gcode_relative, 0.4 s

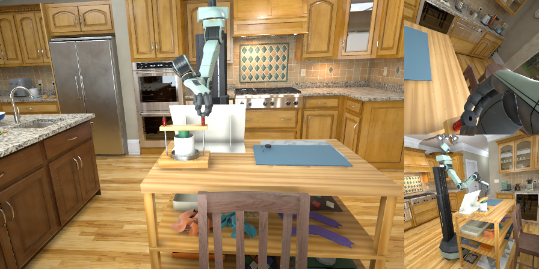R 707 -147 259, 0 0 -100, 82 58 0, 25, tips 19 34 148, 31 78 150, 8 78 150, -14 49 70. Base. Camera 1943 -247 496, -96 7 -27, 9 100 -3

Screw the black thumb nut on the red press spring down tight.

G91 G1 X0.5 Y1.2 Z0.1 A0.2 B-0.1 C-34.9 S9.9
M100 (thumb) 0.0 -0.9 0.2
M100 (index) -0.6 1.4 0.1
M100 (middle) -0.5 0.6 -0.2
M100 (ring) 0.0 2.5 -1.7
